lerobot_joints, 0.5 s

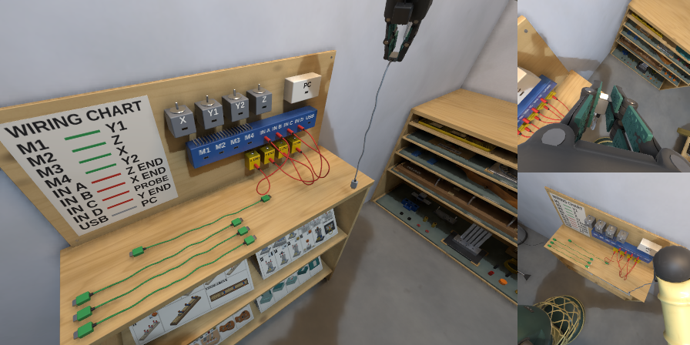R joints 143 69 64 106 84 114 95, 631 -556 1254, 16 -45 -88, -94 -35 1, 19. Torso joints 584. Camera 278 96 1387, 64 -42 -64, -55 -84 1
{"j1.pos": 143.2, "j2.pos": 69.0, "j3.pos": 63.8, "j4.pos": 106.4, "j5.pos": 84.0, "j6.pos": 114.1, "j7.pos": 95.5, "grip.pos": 17, "t1.pos": 583.7}

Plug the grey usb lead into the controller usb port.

{"j1.pos": 147.6, "j2.pos": 62.3, "j3.pos": 58.2, "j4.pos": 108.7, "j5.pos": 94.7, "j6.pos": 109.9, "j7.pos": 104.4, "grip.pos": 0, "t1.pos": 584.7}
